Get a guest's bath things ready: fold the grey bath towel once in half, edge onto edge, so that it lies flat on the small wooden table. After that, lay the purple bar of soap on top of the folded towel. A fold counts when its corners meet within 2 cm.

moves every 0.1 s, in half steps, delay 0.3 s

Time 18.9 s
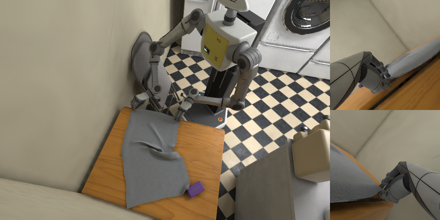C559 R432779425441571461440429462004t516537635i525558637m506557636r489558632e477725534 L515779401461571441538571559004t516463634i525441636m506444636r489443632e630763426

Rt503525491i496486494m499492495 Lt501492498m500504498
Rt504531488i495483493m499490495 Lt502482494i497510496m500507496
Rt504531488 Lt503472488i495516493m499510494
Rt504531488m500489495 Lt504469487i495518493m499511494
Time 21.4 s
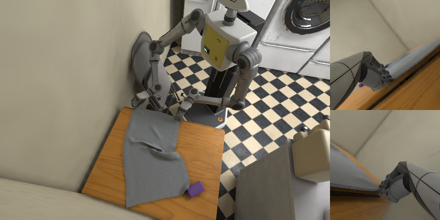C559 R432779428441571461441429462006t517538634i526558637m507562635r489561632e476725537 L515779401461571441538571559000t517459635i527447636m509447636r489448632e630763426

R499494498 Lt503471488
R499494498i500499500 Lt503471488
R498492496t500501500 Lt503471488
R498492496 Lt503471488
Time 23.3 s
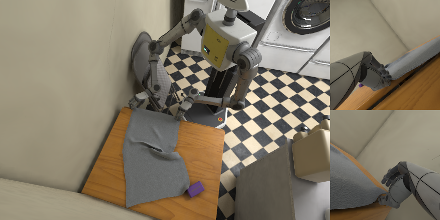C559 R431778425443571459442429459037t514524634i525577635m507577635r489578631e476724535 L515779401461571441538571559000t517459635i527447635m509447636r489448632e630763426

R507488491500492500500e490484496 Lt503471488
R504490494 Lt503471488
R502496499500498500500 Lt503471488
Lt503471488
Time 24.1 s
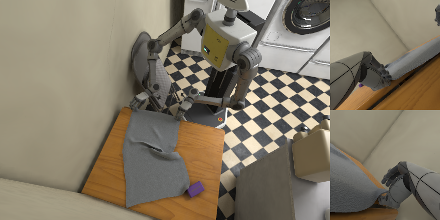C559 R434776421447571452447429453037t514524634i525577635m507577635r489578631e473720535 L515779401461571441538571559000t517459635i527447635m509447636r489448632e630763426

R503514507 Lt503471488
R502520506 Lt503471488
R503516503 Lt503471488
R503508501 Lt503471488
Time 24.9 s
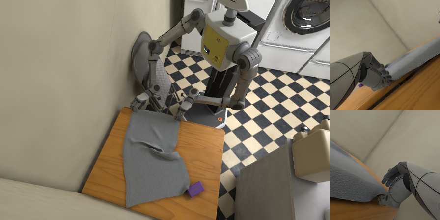C559 R434781423447570452447429453037t514524634i525577635m507577635r489578631e475723535 L515779401461571441538571559000t517459635i527447635m509447636r489448632e630763426

R497498499t501504500i500496500m500495500r500495500 Lt503471488
R497494499t501504500i500496500m500495500r500495500 Lt503471488
R500488500t501504500i500496500m500495500r500495500 Lt503471488
R503484501i500496500m500495500r500495500 Lt503471488
R504484500t500503500i500496500m500495500r500495500 Lt503471488
R505488502t501503500i500496500m500495500r500495500 Lt503471488
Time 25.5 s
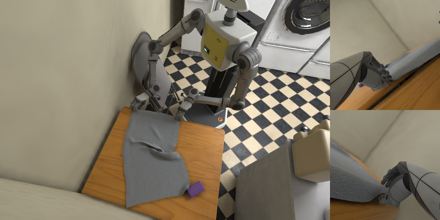C559 R434781422448571452447429453029t515528634i525573635m507573635r489573631e475722535 L515779401461571441538571559000t517459635i527447635m509447636r489448632e630763426

R503496503t501503500i500496500m500495500r500495500 Lt503471488
R504502505t501504500i500495500m500495500r500495500 Lt503471488
R504504505i500495500m500495500r500495500 Lt503471488
R504502505t501504500i500495500m500495500r500495500 Lt503471488
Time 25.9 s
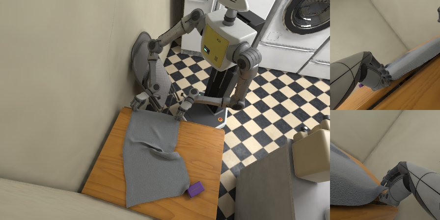C559 R434778422447571452447429453021t515531634i525569635m507567635r489568631e474721536 L515779401461571441538571559000t517459635i527447635m509447636r489448632e630763426

R504502505t501504500i500495500m500495500r500495500 Lt503471488
Ri500495500m500495500r500495500 Lt503471488
R503502503t501504501i500495500m500495500r500494500 Lt503471488
Ri500494500m500494500r500494500 Lt503471488
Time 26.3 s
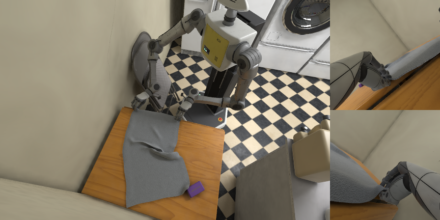C559 R435779423447571452447429453009t516536634i525562635m507560635r489560632e474722537 L515779401461571441538571559000t517459635i527447635m509447636r489448632e630763426

Rt501506500i500494499m500494499 Lt503471488
Rt501508499i499493498 Lt503471488
Rt502516495i498491497m499493496 Lt503471488
Rt503526491i496487495m499490495 Lt503471488
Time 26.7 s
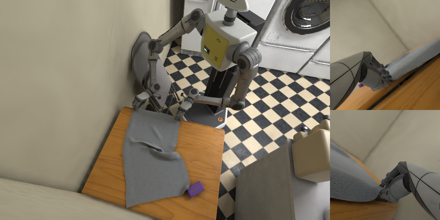C559 R435779424447570452447429453004t516537636i526558636m507556637r489553632e475722537 L515779401461571441538571559000t517459635i527447635m509447636r489448632e630763426

Rt504533487i495483493m498488494 Lt503471488
R503498501t504533487 L502498499t503471488
R501478497t504532487i497483493e491484499 L501478497t503471488
R498450494t504532487e482472503 L501450493t503471488
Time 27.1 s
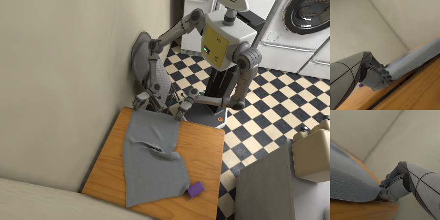C559 R435779424447570452447429453002t516537636i526555636m507555637r489551632e475722537 L515779401461571441538571559000t517459635i527447635m509447636r489448632e630763426

R493424488t504532487e476462504 L503426486t503471488i494515493
R492412481t504531487e476460499 L502412478498500501500t503471488
R491410463498498501500t504530487e478460483 L499410461496500502500t503472488m497510495
R490416444496496502500t503529488e483466464 L494418444494500502500t503472488
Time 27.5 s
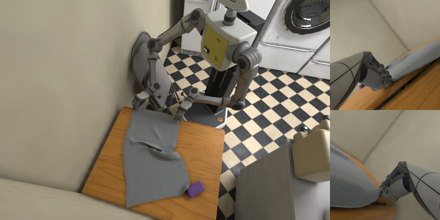C559 R435775423448571452447429453000t516539636i524554636m505553637r489551632e473719538 L515774400461571441538571559000t517459635i527447635m509447636r489448632e630763426

R487424425497496503500t503528488e487470447 L491428426491500504500t503472488
R487432415495494504500t503527488e492472434 L489434414489500505500t503472488
R487436410495494504500t503527488e498476427 L489438409488500503500t503472488
R487436410495494504500t503527488e503476423 L490438411489500505500t503472488i493512495
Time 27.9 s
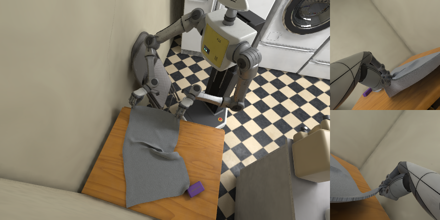C559 R433759418448570451448429453000t517543635i525556636m505544632r489551632e468711535 L515759394461570440538571559000t517458635i529449635m509447637r489448632e628763422

R487436410493496505500t503527488e509478421 L490438411489500505500t503472488
R488436412493496503500t503527488e510474420 L490436411489500505500t503472488
R490432413493494503500t503526488 L490434413487502505500t503471488
R492426417493494505500t503526489 L492430417487506505500t503471488
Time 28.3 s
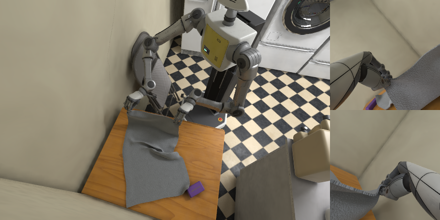C559 R429745399448567447452426453000t517543635i526557636m505544632r489551632e467706520 L512745376460565435537576553000t517458635i529449635m508447637r489448632e623761409

R493420425493496505500t503526489 L497422424487510505500t503471488e507460422
R498414432492498506500t503526489 L502414430486514508500t503471488e518452417
R502408441491498504500t503526489 L505410439484520509500t503471488e528446421
R505402448491498504500t503526488 L508404445482524509500t503471487e536440425
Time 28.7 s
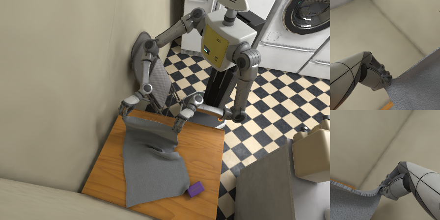C559 R426730378449563442456423455000t517544634i526557637m505544632r489551632e469700505 L509730355456557431535582545000t517459635i528449635m508447637r489448632e621755395

R507398458490500506500t503526489 L512400454482526509500t503471487e542436429
R512396465490500506500t503526489 L515396462482528509500t503471488e545434436
R514392477489500505500t503526489 L519396473482532509500t503471488e548436448
R519390488487500505500t503526489 L522394485483534511500t503471488e546442460
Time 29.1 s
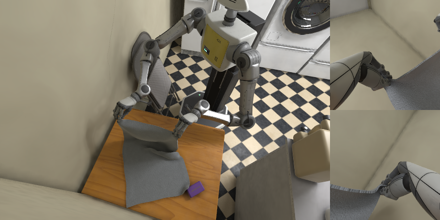C559 R425711364448558438459419458000t517544634i526557637m505544632r489551632e472692493 L508711340444547432536588532000t517459635i528449635m508447637r489448632e626744378

R523394504487502505500t503526489 L527396498486534512500t503471487e541454473
R525398514489502505500t503526488 L530398509486534512500t503471487e533468485
R526400526492502506500t503526488 L532400521486536514500t503471487e523478493
R529402534492502506500t503526488 L533404528488536513500t503472488
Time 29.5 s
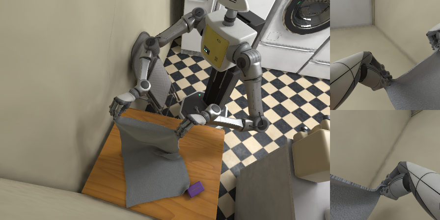C559 R427692358446553434461415464000t517544635i526557637m505544632r489551632e472683488 L511692334429537439535592515000t517459635i528449635m508447637r489448632e637730366

R532402541491502504500t503526489e481456527 L533404534488536513500t503472488
R532404545493502503500t503526489e481452527 L534404540490536513500t503472488
R532402552493504503500t503526489e482452529 L534404547491536510500t503472487
R532406558494504502500t503526488e483456533 L536406552493534509500t503472487
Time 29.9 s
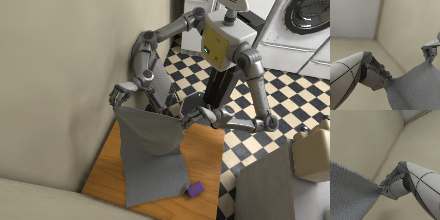C559 R433668361443545431464411471000t517544634i526557637m505544632r489551632e469674492 L517668338412524459527596497000t517458635i528449635m508447637r489448632e644722362

R534410562494504502500t503526488e486456534 L535410555495534509500t503472488i493512494
R532408562t503526488 L534412557497532508500t503472488
R530418563496504502500t503526489 L531418559497530508500t503472488
R529422561t503526489e491462532 L528422558496528506500t503472488
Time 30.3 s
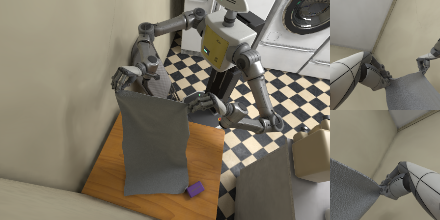C559 R440648371441541430465409476000t517544635i526557637m505544632r489551632e464664499 L524648347403515482518597485000t517458635i528449635m508447637r489448632e646716358

R527430560498504501500t503526489e494456533 L527430556498526505500t503473488
R525434561498504501500t503526488e496458532 L525434557499522503500t503473488
R522440560498504501500t503526488e496466532 L523440556499520503500t503473488
R519444557498504501500t503526488e497468529 L522444554499518503500t503473488
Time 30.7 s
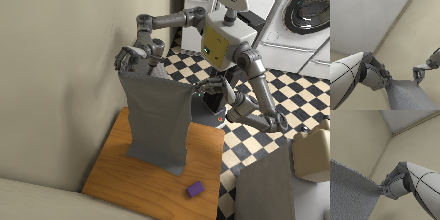C559 R447631383439538430466408479000t517544635i526557637m505544632r489551632e462655507 L530631360401511504510597480000t517458635i528448635m508447637r489448632e645707354

R518450555500504500500t503526489e499468529 L519450553499516503500t503473488
R518452553500504500500t503526489e500468530 L519452553501516502500t503473488
R518452553500504500500t503526489 L519452553500516500500t503473488
R518452553500504500500t503526488 L519454553500514500500t503473488
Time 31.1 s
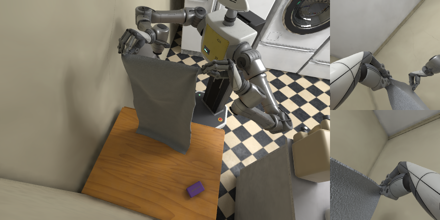C559 R451620394438537431466408481000t517544634i526557637m505544632r489551632e461647515 L534620370402509517505597478000t517458635i528448635m508447637r489448632e645699350

R518454555t503526488 L519454553498514501500t503473488
R516454556500504500500t503526488 L519454551500514500500t503473488
R516456550500504500500t503526489 L515456548501514502500t503473488i493514494
R514462544t503525489e505472524 L515462541501512502500t503473488
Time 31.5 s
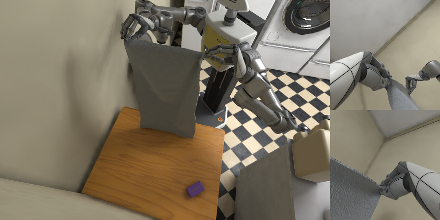C559 R456609406436537433465408482000t517544635i526557637m505544632r489551632e461640522 L539609382405509529502597478000t517458635i528448635m508447637r489448632e644691348

R509476527500502500500t503525489 L511476526t503473488
R503490514t503525489 L505490513t503472488i492512494
R502498504t503525489 Lt503472488
Rt503525489 Lt503472488
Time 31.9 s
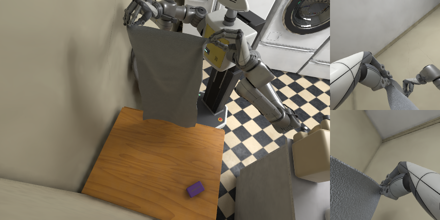C559 R459600416435537434465408483000t518545634i526557637m505544632r489551632e462635528 L542600392408509538500597478000t517458635i529449635m508447637r489448632e641683345

Rt503525489 Lt503472488
Rt503525489 Lt503472488
Rt503525489 Lt503472488
Rt503525489 Lt503472488
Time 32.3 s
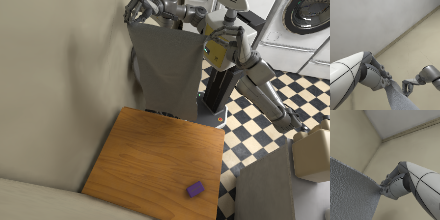C559 R459599417434537434465408483000t518545634i526557637m505544632r489551632e462633529 L542599393408509539500597478000t517458635i528449635m508447637r489448632e641682345

Rt503525489 Lt503472488
Rt503525489 Lt503472488
Rt503525489 Lt503472488
Rt503525489 Lt503472488
